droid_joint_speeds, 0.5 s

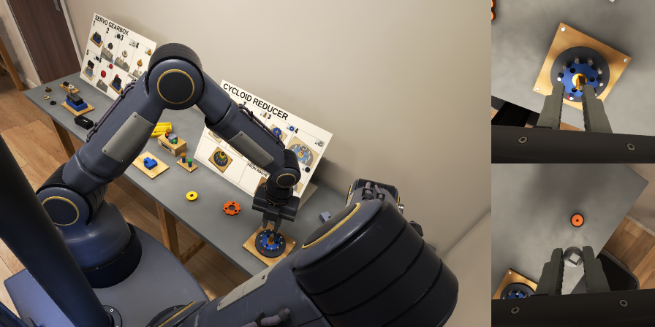R joints 6 15 5 112 -38 51 68, 426 -289 188, 12 -13 -99, -73 -68 0, 21. L joints -42 54 -11 92 -11 46 70, 431 -58 89, 0 0 -100, 45 -89 0, 21. Torso joints 531. Base. Camera -13 -326 809, 54 47 -70, 71 -70 8

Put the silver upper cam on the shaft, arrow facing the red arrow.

[-0.28, 0.22, 0.02, 0.09, -0.15, -0.10, 0.52, 1.00, 0.24, -0.26, 0.04, 0.27, -0.16, -0.08, -0.50, 0.62, 0.000, 0.000, 0.000, 0.000]
